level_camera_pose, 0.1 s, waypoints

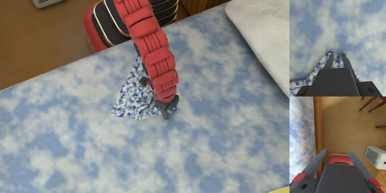R -587 837 712, 0 100 0, -43 0 90, 80. L 102 981 361, 15 98 -8, -47 0 -88, 29. Camera 1617, 2 92 40, 100 -2 0
R353709428500600500457500590080 L526745340515598492453500412029

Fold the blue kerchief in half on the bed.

L524746338515598491453500412028
